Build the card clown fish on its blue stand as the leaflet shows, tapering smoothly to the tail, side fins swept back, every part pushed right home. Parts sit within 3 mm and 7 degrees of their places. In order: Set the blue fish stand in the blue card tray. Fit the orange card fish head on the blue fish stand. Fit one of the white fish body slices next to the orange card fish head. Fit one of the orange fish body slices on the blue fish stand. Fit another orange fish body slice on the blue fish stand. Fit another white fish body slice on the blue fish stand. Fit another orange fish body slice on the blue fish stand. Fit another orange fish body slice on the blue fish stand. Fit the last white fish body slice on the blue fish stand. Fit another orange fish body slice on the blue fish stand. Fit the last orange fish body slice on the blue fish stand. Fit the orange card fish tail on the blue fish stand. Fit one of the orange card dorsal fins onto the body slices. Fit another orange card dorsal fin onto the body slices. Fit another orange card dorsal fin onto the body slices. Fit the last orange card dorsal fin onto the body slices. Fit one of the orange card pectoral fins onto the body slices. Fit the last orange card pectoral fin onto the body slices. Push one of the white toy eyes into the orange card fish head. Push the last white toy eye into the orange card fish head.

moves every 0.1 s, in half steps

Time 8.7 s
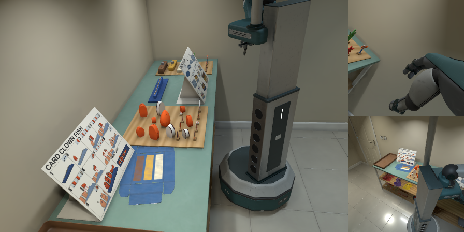C531 R614648714496590543499457590067t515506624i524587625m506588625e619543717

R424442571489474495500t500503500i500498500m500499500
R405446555486468493500t500511500i500496500m500495499
R391452543486466493500t500502500i500498500m500498500
R384458538486466493500t500498500i501500500
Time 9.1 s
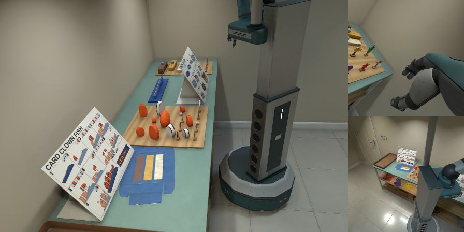C531 R593637726492594532476467591057t515512625i524584625m506585625e605513705

R381462536488468492500t500496500i500502500
R377464534488468492500
R376466527488470492500
R376466518490472493500
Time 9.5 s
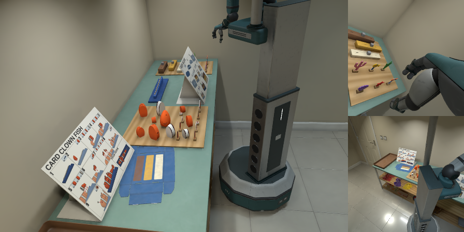C531 R568629733492597522453477585061t515509625i524585625m506585625e594498691

R374470510490472493500
R372474505491472491500
R373478494491472491500
R373482485491472491500
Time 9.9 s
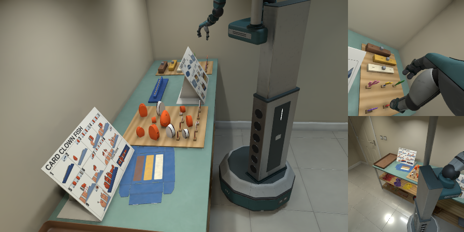C531 R541624733496599514435487575061t515509625i524586625m506585625e586494681

R376488475494472490500
R378494467494472490500
R379498461493474492500
R380502455495474493500
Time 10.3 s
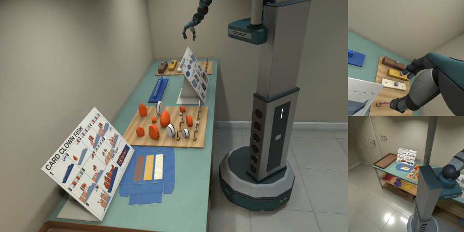C531 R515623727501600509420496560061t515509625i524586625m506585625e576496676

R382506449496474491500
R385510444496476491500
R388516438496476491500
R393524432496476491500
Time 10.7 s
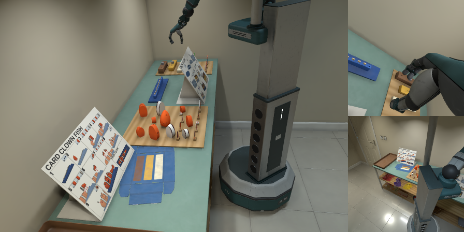C531 R491626715508600506410504544061t515509625i524586625m506585625e564504671

R396530427497476492500
R399534424497478492500
R407536419497478492500
R411538414497478492500
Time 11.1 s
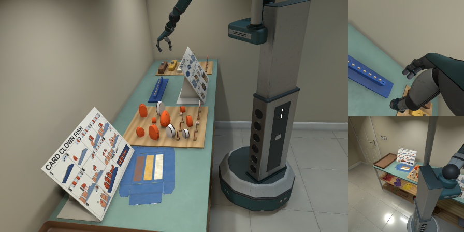C531 R470633699514599506405512528061t515509625i524586625m506585625e552516665

R419538416499480493500
R425536422498480495500
R439530435500484496500
R455524448499488497500
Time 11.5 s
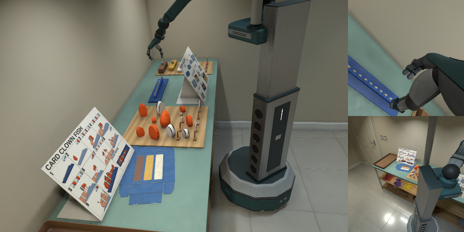C531 R456640684518598507403517515061t515509625i524586625m506585625e544531658

R477514470
R492504489500498500500
hold
hold
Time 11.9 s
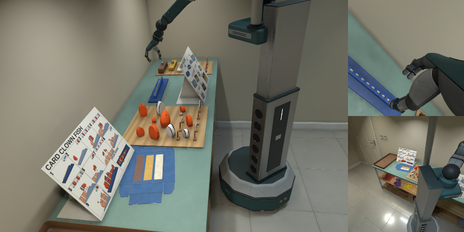C531 R453641681519598507402518513061t515509625i524586625m506585625e542534656

hold
hold
hold
R501498503
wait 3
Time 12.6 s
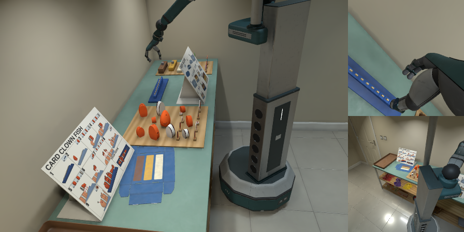C531 R453641682519598507402518513061t515509625i524586625m506585625e542534656

R502504501
R502512501e500512500
R500524500e500524500
R500536500e500536500
